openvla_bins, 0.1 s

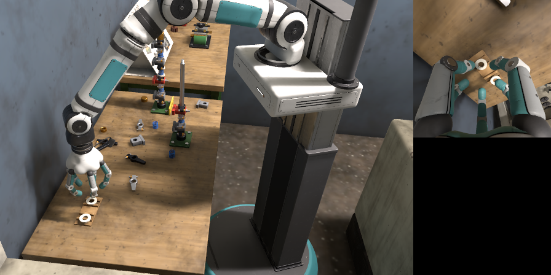R -365 151 1193, -6 80 60, -9 59 -80, 56, tips 0 -36 146, 34 -11 147, 21 29 146, -21 29 147, -35 -11 147. Base. Camera 937, 6 -80 -60

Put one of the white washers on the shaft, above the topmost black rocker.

128 131 131 128 128 128 90 128 128 128 128 128 128 128 128 128 128 128 128 128 128 128 128 128 128
